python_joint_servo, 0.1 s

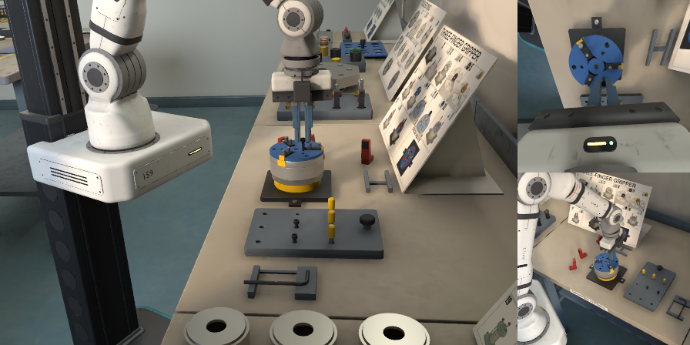R joints -12 18 121 0 41 -110, 480 89 125, 0 0 -100, 86 52 0, 9. Torso joints 524. Base. Camera 981 -771 468, -53 75 -39, 83 56 -5
arm.servo_j([-0.206, 0.312, 2.116, 0.005, 0.713, -1.911])
arm.gripper.move(0.009)
torso.move(0.524)
base.move(0.000, 0.000, 0.000)

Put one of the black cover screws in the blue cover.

arm.servo_j([-0.212, 0.324, 2.116, -0.014, 0.707, -1.890])
arm.gripper.move(0.000)
